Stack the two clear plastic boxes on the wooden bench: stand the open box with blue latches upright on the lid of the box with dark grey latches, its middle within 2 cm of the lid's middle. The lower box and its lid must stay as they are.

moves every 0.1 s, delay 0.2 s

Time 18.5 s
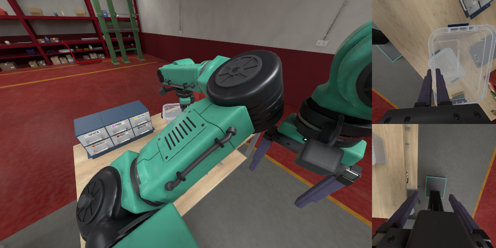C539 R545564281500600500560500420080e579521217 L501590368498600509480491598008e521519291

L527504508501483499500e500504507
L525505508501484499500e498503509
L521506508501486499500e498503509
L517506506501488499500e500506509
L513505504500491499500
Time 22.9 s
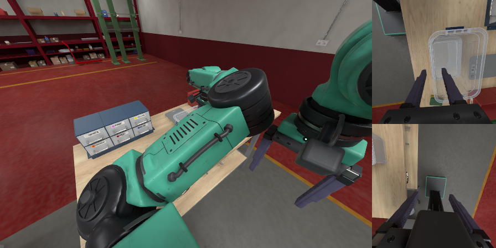C539 R545564281500600500560500420080e579521217 L520595375493600507440490579039e522523296

R499500499 L499499499e481482507
Le479483508
L499493498500500499540e482485505
L499480496e489489499
L498471494e494491494
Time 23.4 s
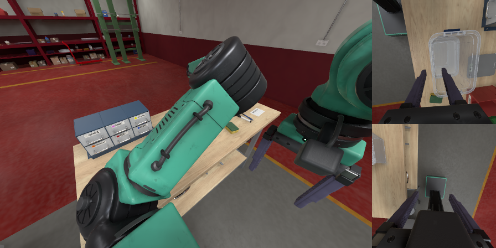C539 R545564281500600500560500420080e579521217 L520592375494600507440491579039e512513299

L496468491e496492492
L494470488e496491489
L491473485e496489486
L487477483e496489485
L487482482e496491484
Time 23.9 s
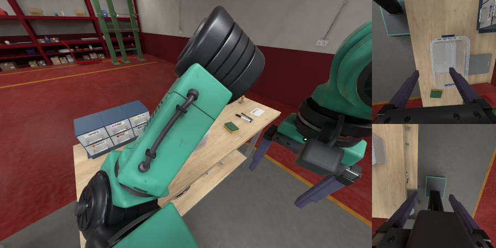C539 R545564281500600500560500420080e579521218 L517576371494600508440490579079e508507293

L487486483e496493486
L490489486e497495489
L493493490e498496493
L495496493
L497497496
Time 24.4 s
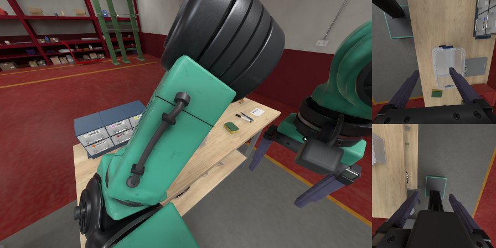C539 R545564281500600500560500420080e579521218 L511569364494600508440490579079e506503285

hold
hold
hold
hold
hold
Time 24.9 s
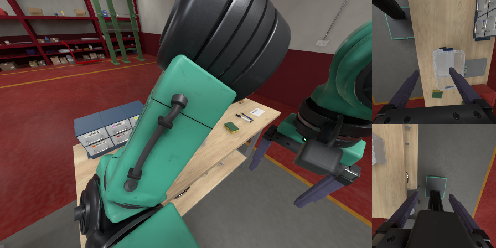C539 R545564281500600500560500420080e579521217 L511569363494600507440491579079e506502284

hold
hold
hold
hold
hold
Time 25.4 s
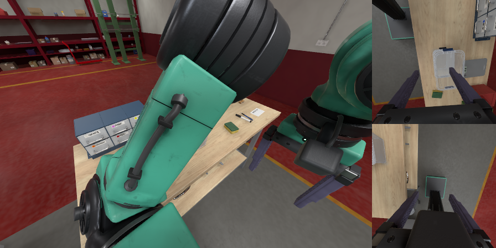C539 R545564281500600500560500420080e579521218 L511569363494600507440491579079e506503284

done
